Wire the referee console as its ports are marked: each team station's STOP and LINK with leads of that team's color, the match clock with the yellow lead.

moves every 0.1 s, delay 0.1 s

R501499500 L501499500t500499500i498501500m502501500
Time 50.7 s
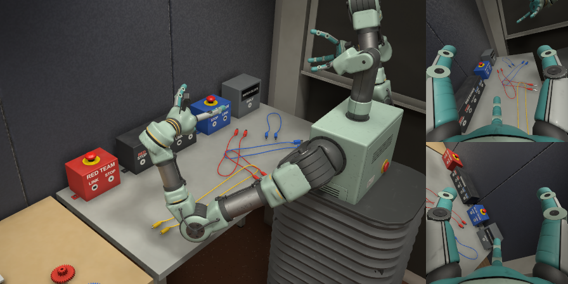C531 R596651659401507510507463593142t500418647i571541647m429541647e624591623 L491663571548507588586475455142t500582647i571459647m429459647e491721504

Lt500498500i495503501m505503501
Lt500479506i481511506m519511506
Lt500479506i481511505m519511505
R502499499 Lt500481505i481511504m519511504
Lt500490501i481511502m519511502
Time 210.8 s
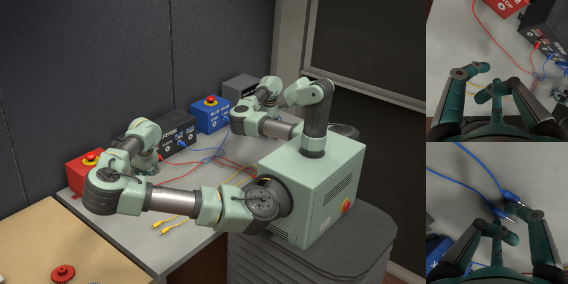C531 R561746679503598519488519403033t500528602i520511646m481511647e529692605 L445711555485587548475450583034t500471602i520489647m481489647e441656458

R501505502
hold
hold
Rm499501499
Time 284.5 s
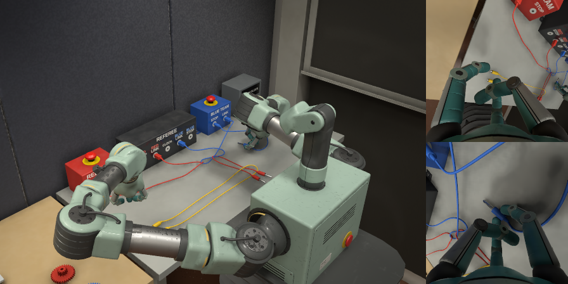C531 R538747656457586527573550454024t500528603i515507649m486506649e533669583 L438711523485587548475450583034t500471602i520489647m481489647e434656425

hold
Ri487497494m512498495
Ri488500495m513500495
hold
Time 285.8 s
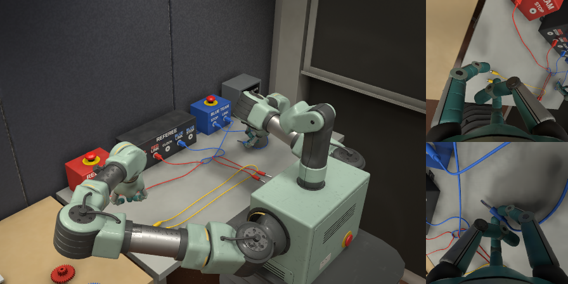C531 R538743656457586527573550454020t500528602i512503647m488503648e532665581 L438711523485587548475450583034t500471602i520489647m481489647e434656425

R472443491501504500500
R461445487501505500500
R451453484501507501500
R442468481501509501500
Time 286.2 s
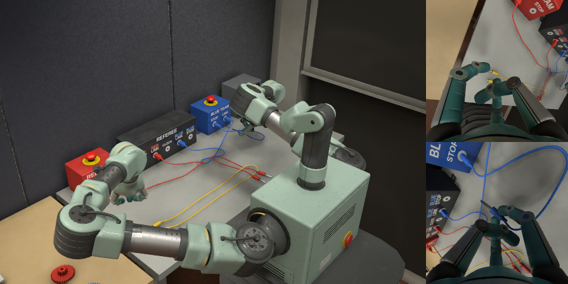C531 R529727653458586529571551452020t500528602i512503647m488503648e527656572 L438711523485587548475450583034t500471602i520489647m481489647e434656425

R435483479501510501500
R430499478501510501500
R429512479501510502500e469530460
R439522485501508502500e477531471
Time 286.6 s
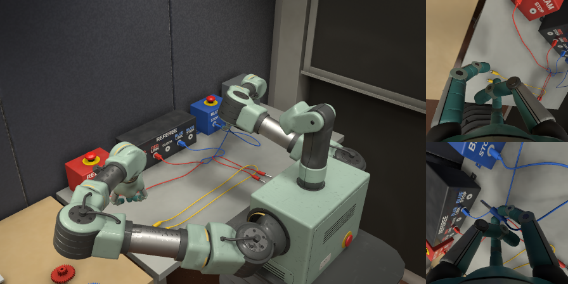C531 R509722647461585534566552445020t500528602i512503647m488504648e516661558 L438711523485587548475450583034t500471602i520489647m481489647e434656425

R453529492
R468533501500503501500
R479534507
R486530509
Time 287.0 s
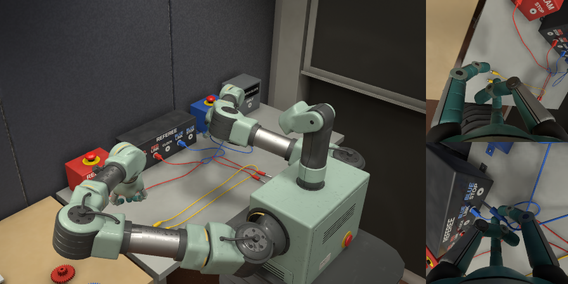C531 R494731645462585537562553442020t500528602i512503647m488504648e513670554 L438711523485587548475450583034t500471602i520489647m481489647e434656425

R491524508
R495515505
hold
hold
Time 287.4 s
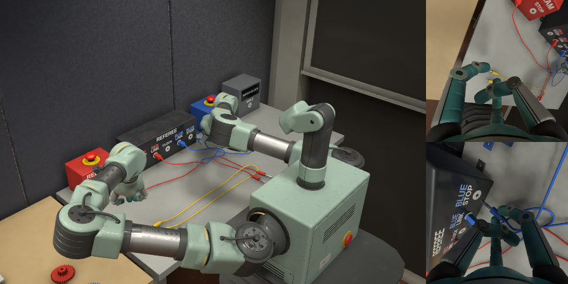C531 R491738647462585536561553441020t500528602i512503647m488504648e513674556 L438711523485587548475450583034t500471602i520489647m481489647e434656425

hold
hold
hold
hold
hold
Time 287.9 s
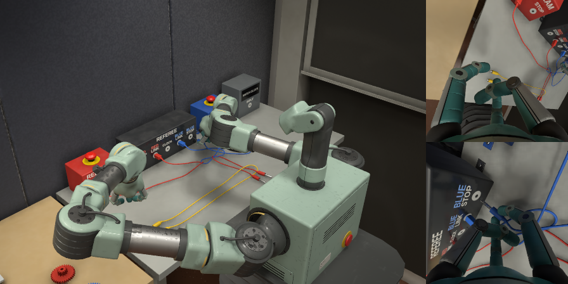C531 R491739647462585537561553441020t500528602i512503647m488504648e513675556 L438711523485587548475450583034t500471602i520489647m481489647e434656425

hold
hold
R500498501
R498498503500501500500
R495498506499501499500
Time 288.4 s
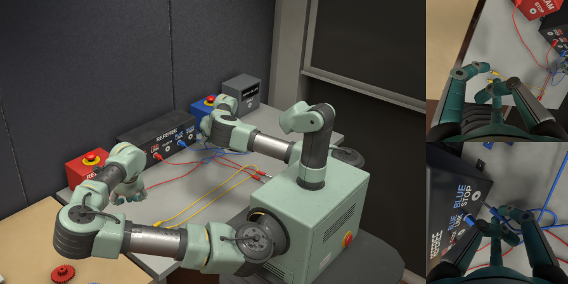C531 R490738648462585537561553441020t500528602i512503647m488504648e513675557 L438711523485587548475450583034t500471602i520489647m481489647e434656425

R493499508
R493499508
R494499507
R495498506
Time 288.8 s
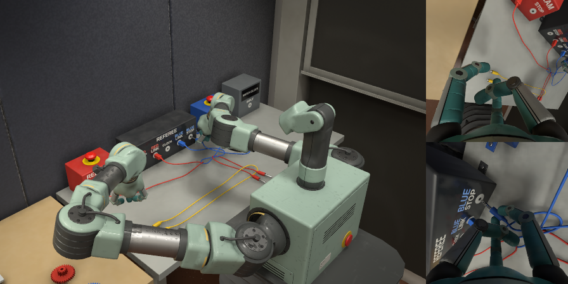C531 R488739650463586536561552440020t500528602i512503647m488504648e514676559 L438711523485587548475450583034t500471602i520489647m481489647e434656425

R495498505
R495498505
R496498506
R496499506
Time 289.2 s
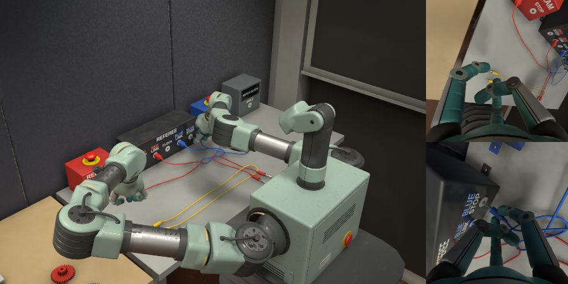C531 R486738651463586536561552440020t500528602i512503647m488504648e515677561 L438711523485587548475450583034t500471602i520489647m481489647e434656425

R496499506
R495499505
R495499505
hold
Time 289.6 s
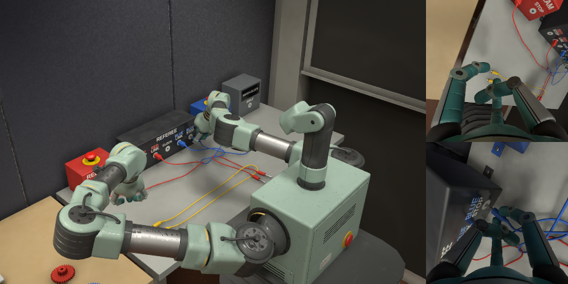C531 R485738653463586536561551440022t500528602i512507648m488507648e516677563 L438711522485587548475450583034t500471602i520489647m481489647e434656425

hold
hold
hold
hold
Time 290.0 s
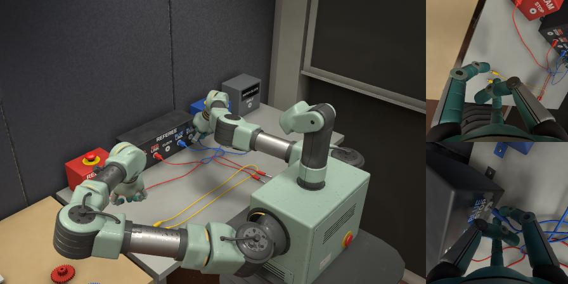C531 R484738654463586536561552440021t500528602i512506647m488507648e516678563 L438711523485587548475450583034t500471602i520489647m481489647e434656425

hold
hold
hold
hold
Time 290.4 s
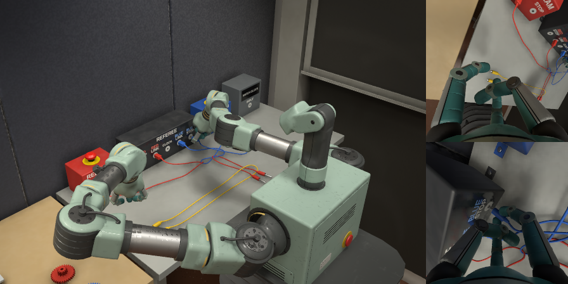C531 R484738654463586536561552440021t500528602i512506647m488507648e516678563 L438711523485587548475450583034t500471602i520489647m481489647e434656425

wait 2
Rt500500501i503502500m497502500
Ri508504499m491505500
Ri508505499m492505499
Ri508505499m492505500
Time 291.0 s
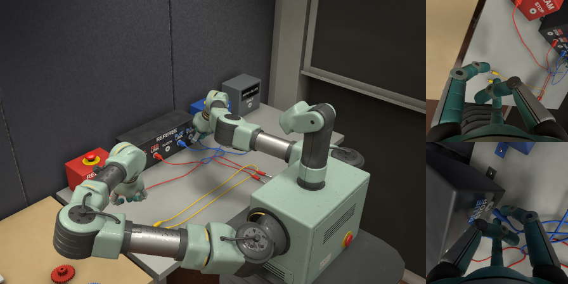C531 R484738654463586536561552440030t500528603i517509647m482511648e516678563 L438711523485587548475450583034t500471602i520489647m481489647e434656425

Rt500500499i504503500m498501499
Ri501501501
Ri499500500m502499499
hold
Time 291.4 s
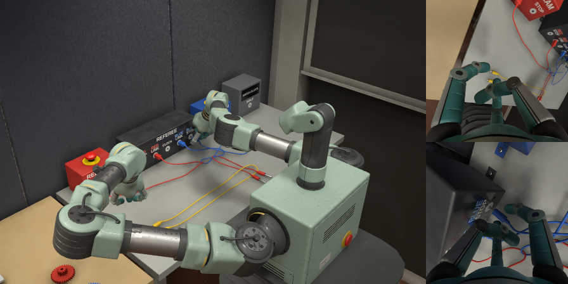C531 R484738654463586536561552440034t500528602i520511647m480512647e516678563 L438711523485587548475450583034t500471602i520489647m481489647e434656425

Rt500500501
hold
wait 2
R505499497
R507499495499499499500
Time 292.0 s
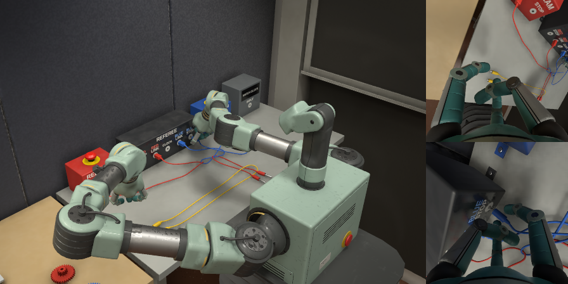C531 R484738654463586536561552440033t500529603i520511646m480512647e516678563 L438711523485587548475450583034t500471602i520489647m481489647e434656425

R510499493
R510499492
R511500491499499499500
R510500491
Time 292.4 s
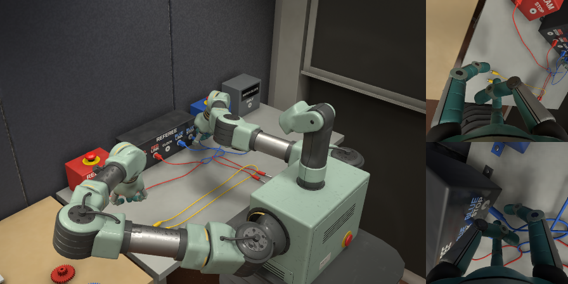C531 R486739652464586535562551441033t500528603i520511646m480512647e515677561 L438711523485587548475450583034t500471602i520489647m481489647e434656425

R508499494499499500500
hold
hold
hold
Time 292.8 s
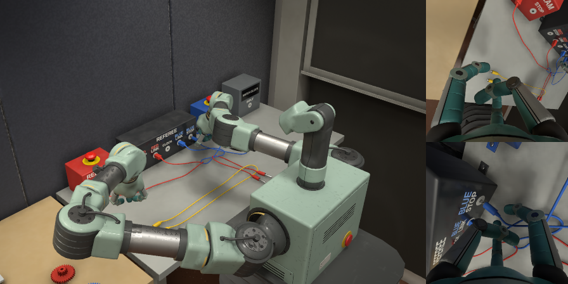C531 R488739650463586534563550441033t500529603i520511646m480512647e515676560 L438711523485587548475450583034t500471602i520489647m481489647e434656425

hold
R502499499
hold
hold
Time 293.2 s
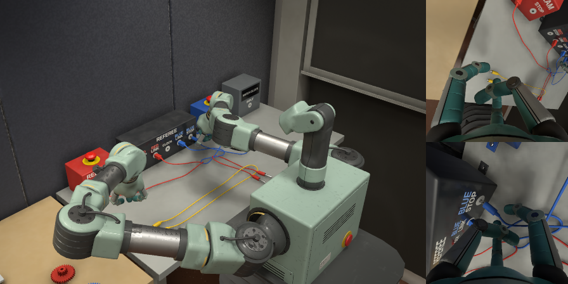C531 R488739650463587534563550441033t500529603i520511646m480512647e515676560 L438711523485587548475450583034t500471602i520489647m481489647e434656425

Ri492495501m508495500
Ri492496501m508495501
Ri492496501m508495501
Ri491495499m508495499
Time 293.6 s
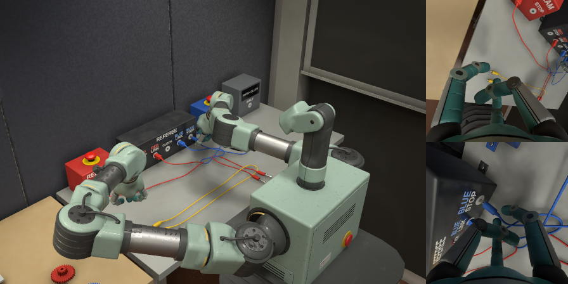C531 R488739650463587534563550441023t500528603i513508648m487508648e515676560 L438711523485587548475450583034t500471602i520489647m481489647e434656425

hold
hold
Ri495497498
Ri493496497
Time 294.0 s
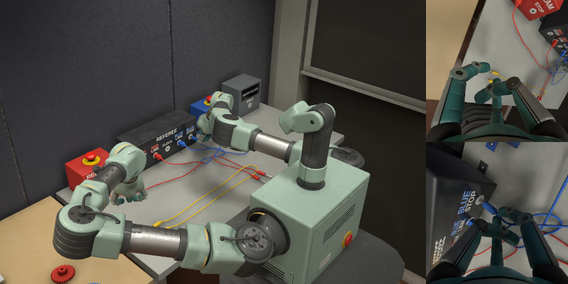C531 R488739650463587534563550441018t500528603i509505648m490505648e515676560 L438711523485587548475450583034t500471602i520489647m481489647e434656425

Rt500500499i491495496
Rt500500498i490495495m505498498
Ri489495494m509497496
Ri489495493m512497495
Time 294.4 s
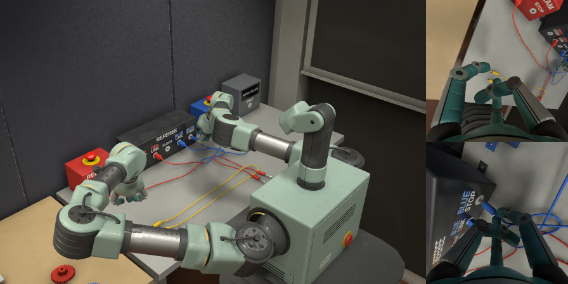C531 R489739650463587534563550441016t500529601i507504647m489505648e515676560 L438711523485587548475450583034t500471602i520489647m481489647e434656425

Rt500500501m515496493
Ri489496493m518496492
R501499501500500500500i489497493m518496491
R500498501i488498493m519496490
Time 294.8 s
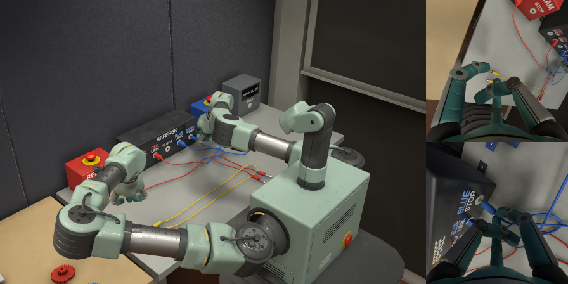C531 R488739650463587534563550441015t500528602i509503647m492504647e515676560 L438711523485587548475450583034t500471602i520489647m481489647e434656425

R500498502
R498498504
R497498505
R495497507
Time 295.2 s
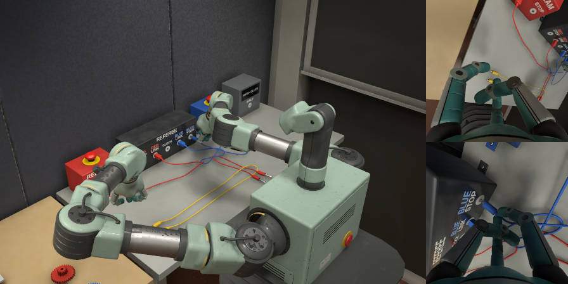C531 R488739650464587534563549440017t500529602i510505647m493506647e515676561 L438711522485587548475450583034t500471602i520489647m481489647e434656425

R494497508t500499499i497498499m500497499
R493498509i494495499m500493498
R492498509t500500501i492491498m501488497
R493499508i492490497m505485494
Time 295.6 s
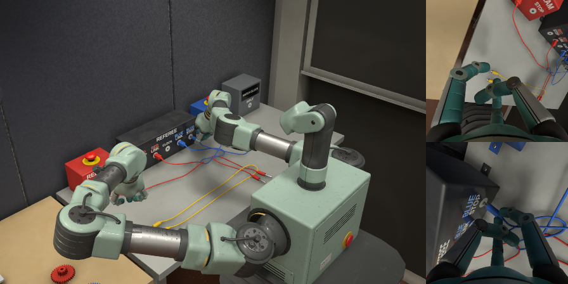C531 R487738652464587534563549440020t500528601i508508648m489509649e516677563 L438711523485587548475450583034t500471602i520489647m481489647e434656425

R491498508i491485494m509481491
R490499509i491482491
R490498509
R491496508
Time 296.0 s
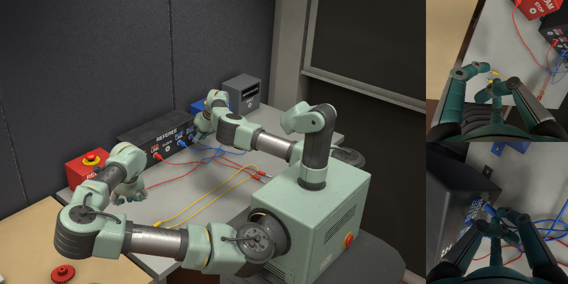C531 R485739653465587533564548440017t500528603i507503648m487504648e518678565 L438711523485587548475450583034t500471602i520489647m481489647e434656425

R490496508t500500498i500502498
Ri501502498
Rt500500499i502499498
R496499505i498492496
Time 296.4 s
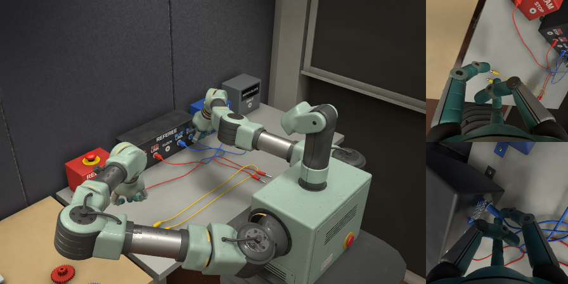C531 R484738654464587533564548440022t500529601i510511647m490510648e518679566 L438711522485586548475450583034t500471602i520489647m481489647e434656425

R499499503t500500501i494485495
R501499502
R502499500
R503499499
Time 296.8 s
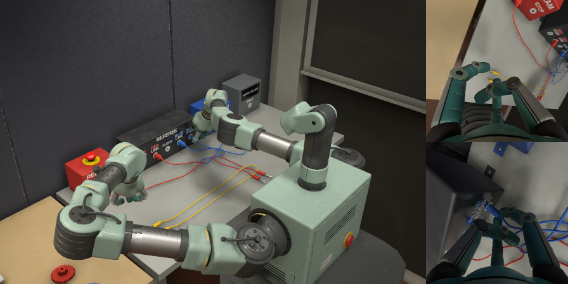C531 R484739654464587533564549440019t500529602i510507647m489507647e518678566 L438711523485587548475450583034t500471602i520489647m481489647e434656426

R503499498
R503498498
hold
R501496500t500500499i494492496
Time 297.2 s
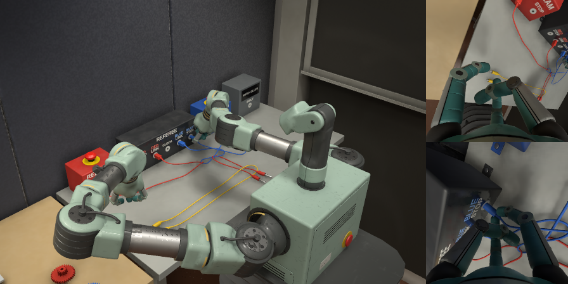C531 R485739653464587533563549440017t500529602i510501646m490501646e517678564 L438711523485587548475450583034t500471602i520489647m481489647e434656425

Ri494492496m508488493
Rt500499500i494491495m509488492
Rm509487492
Rt500500501i494491494m510487491
Ri507505500m492505500
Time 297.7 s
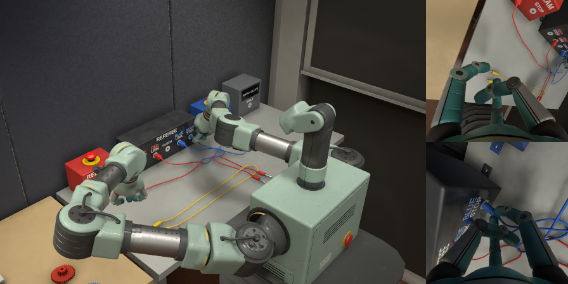C531 R486739652464587533563549440016t500528601i509498645m489499646e516678563 L438711523485587548475450583034t500471602i520489647m481489647e434656425

Ri507506500m493506500
Rt500500499i506507500m493507500
Rt500499498i507507499m493507499
Ri507508501m494507501
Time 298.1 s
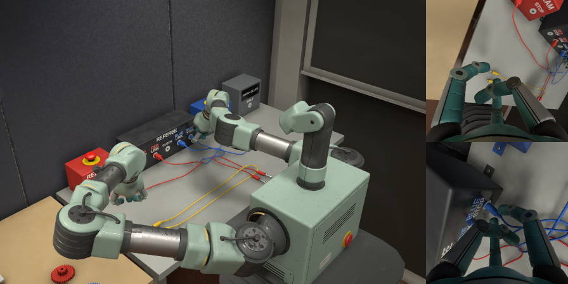C531 R485738653464587534563550441025t500528601i515504645m483504645e516678563 L438711523485587548475450583034t500471602i520489647m481489647e434656425

Rt500500499i505506501m497506501
Ri502504502
Rt500500501m501502501
Rt500500502
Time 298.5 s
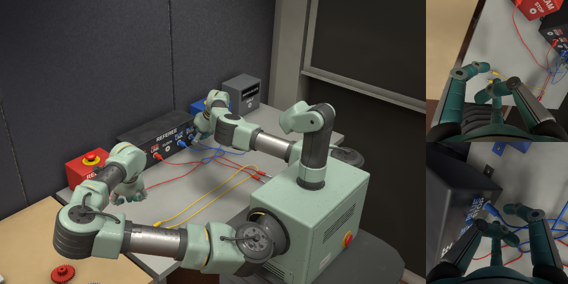C531 R485738653464587534563550441034t500528600i521511646m479511646e516678563 L438711523485587548475450583034t500471602i520489647m481489647e434656425

hold
hold
hold
Re503496504
Re504490506
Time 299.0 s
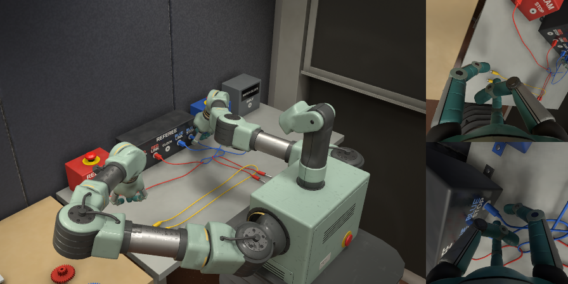C531 R485739653464587534563550441033t500528602i520511646m480511647e516677563 L438711523485587548475450583034t500471602i520489647m481489647e434656425

Re505486506
Re506483506
Re508480509
Re509480509
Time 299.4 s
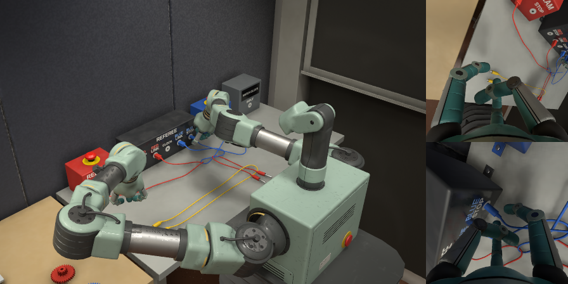C531 R485739653464587534563550441033t500528602i520511646m480511647e518672565 L438711523485587548475450583034t500471602i520489647m481489647e434656425

Re510480510
R502496499e509483509 L502499500500498500500
R503490497e507482505 L505501502500493500500
R507481494 L508504504500486500500
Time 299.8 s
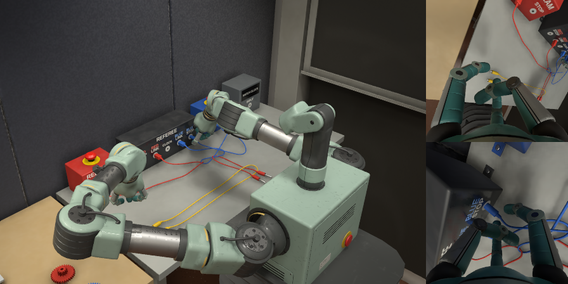C531 R485738653464587534563550441033t500528602i520511646m480511647e520665567 L438711523485587548474450583034t500471602i520489647m481489647e434656425

R513470489 L512508508500477500500
R521462483 L516511510500469500500
R532461475 L518513512500464500500
R543465467 L518513513500461500500
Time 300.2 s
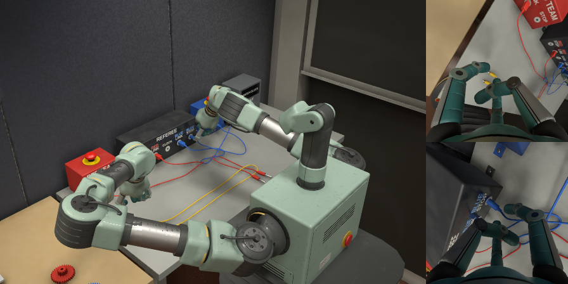C531 R489730650464586534563550441033t500528602i520511646m480511647e520654562 L441714525475587543455451575034t500471602i520489647m481489647e435651435

R553469460 L518514513501461500500
R559472455e511449471 L518514513501460500500
R562473453e517447473 L518514513501460500500
R563473451e525444476 L518514513500460500500
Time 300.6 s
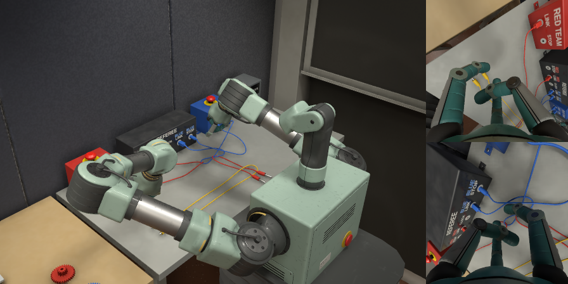C531 R504720639463586535563551441033t500528602i520511646m480511647e523639552 L446719528460587529429451550034t500471602i520489647m481489647e440642455

R563474451e532443479 L518513514500460500500
R561475453e538444482 L517514514500460500500
R552479459e534454485 L517514514500460500500
R540483468 L517514513500461500500
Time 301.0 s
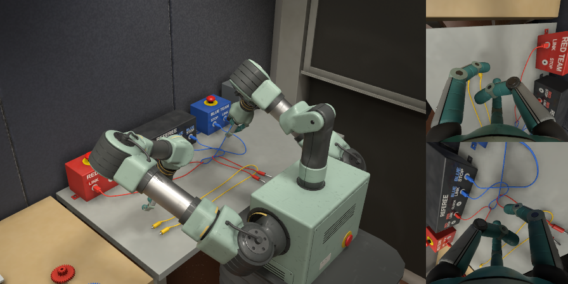C531 R523713624463586535563551441033t500528602i520511646m480511647e533621545 L450723532452587510414451517034t500471602i520489647m481489647e451637475

R525490480 L516514513500461500500
R513494490 L516515513501461499500
L515515513501461499500e525515543
R502498498500499500500 L516515513501461499500e520521538
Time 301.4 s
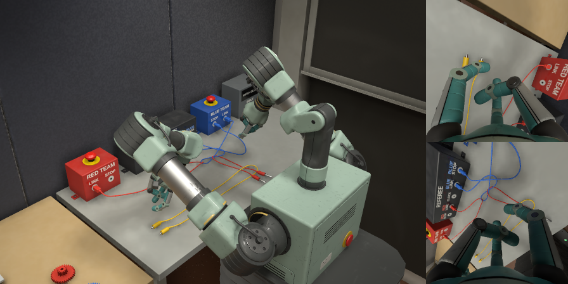C531 R531710618463586534563550441033t500528602i520511646m480511647e537616543 L455728536452587490415451481034t500471602i520489647m481489647e461637490

L516515513500461500500e513529534
L515514512500463500500e509532530
R501499499500500500500 L513512510500468500500e503532523
L510509507500475499500e500527516
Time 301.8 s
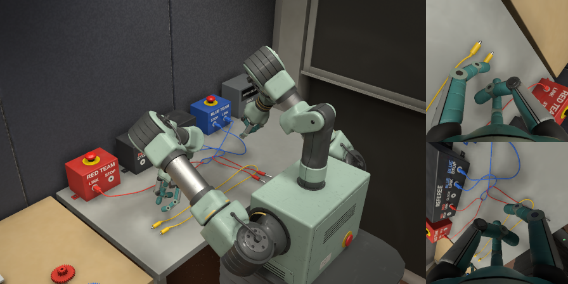C531 R531709618463586534563550441033t500528602i520511646m480511647e537616543 L460733539461588472429452449034t500471602i520489647m481489647e464645499

R500499499 Le499518509
L503502501500492500500
hold
hold
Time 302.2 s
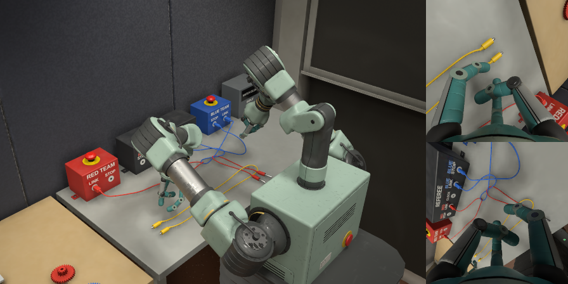C531 R531710618463587534563550441033t500528602i520511646m480511647e537616543 L462735541467588466439452437034t500471602i520489647m481489647e465649502

hold
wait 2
L500499498
R500498498 L499499497
hold
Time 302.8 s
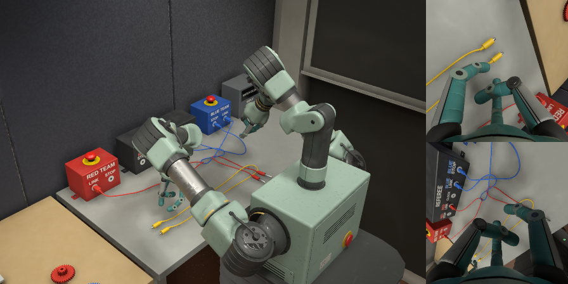C531 R531710618463587534563550441033t500528602i520511646m480511647e537616543 L462735541466588465439452437034t500471602i520489647m481489647e465649502

hold
hold
hold
hold
hold
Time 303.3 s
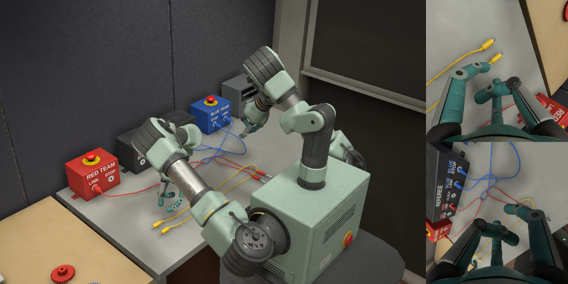C531 R531709618463587534563550441033t500528602i520511646m480511647e537616543 L462735540466588466439452437034t500471602i520489647m481489647e464649501

hold
hold
hold
hold
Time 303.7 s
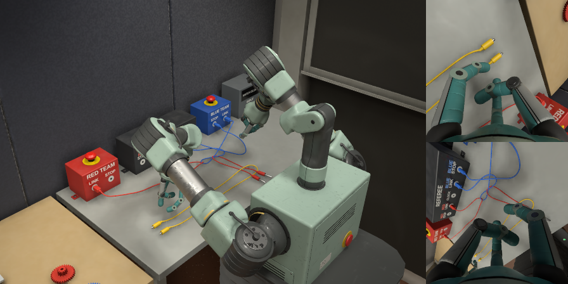C531 R531709618463587534563550441033t500528602i520511646m480511647e537616543 L462735540466588466439452437034t500471602i520489647m481489647e464649501

hold
L498503496501500499500e492509497
L494509493e486514494
L490516488502500498500e477522489
L487522485e475524486
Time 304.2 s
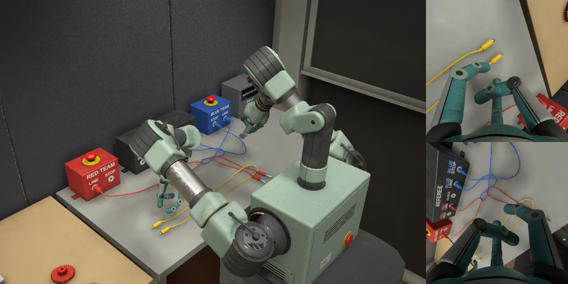C531 R531709618463587534563550441033t500528602i520511646m480511647e537616543 L460737539467588466439453437034t500471602i520489647m481489647e461651500

L487522485502501498500
L490520487
L493517491
L495514494
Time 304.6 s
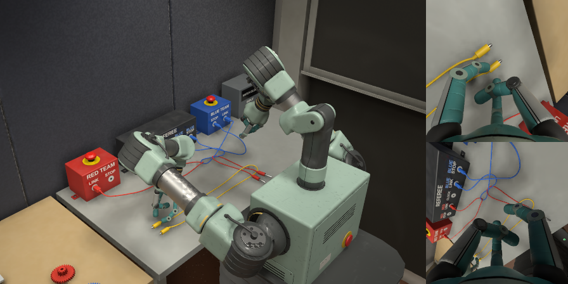C531 R530709618463587534563550441033t500528602i520511646m480511647e537616543 L457744535469589468437455436034t500471602i520489647m481489647e455657496

L497511495
L498508497
L499504497
hold
